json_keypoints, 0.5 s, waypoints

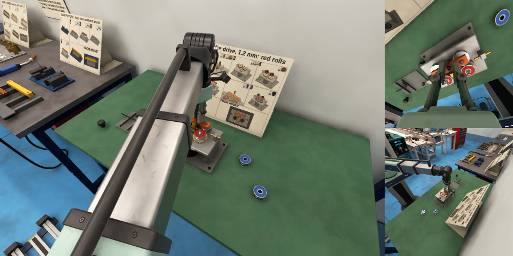R 731 218 138, 0 0 -100, -49 -87 0, 16. Base. Camera 343 -3 546, 58 37 -72, 52 -85 -2
{"arm": {"points": [730.5, 217.7, 258.4, 739.8, 233.6, 138.4, 722.1, 202.2, 138.3]}, "base": [0.0, 0.0, 0.000]}

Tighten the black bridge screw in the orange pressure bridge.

{"arm": {"points": [730.4, 218.2, 261.8, 737.7, 234.8, 141.8, 723.4, 201.6, 141.8]}, "base": [0.0, 0.7, 0.000]}
